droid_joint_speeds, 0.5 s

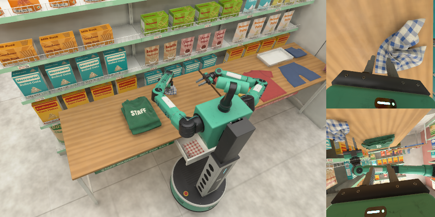R joints 57 62 -65 106 140 -49 -74, 550 -171 1048, 4 95 -32, -100 4 0, 37. L joints 81 7 -99 50 89 -74 -78, 744 29 863, 3 -3 -100, 84 -55 4, 34. Torso joints 670. Base. Camera -528 764 2359, 56 -30 -77, -43 -90 4

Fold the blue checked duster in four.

[-0.06, -0.01, 0.06, -0.02, 0.11, -0.05, -0.11, 0.70, -0.02, -0.05, 0.00, -0.08, -0.01, 0.00, -0.08, 0.70, 0.000, 0.000, 0.000, 0.000]
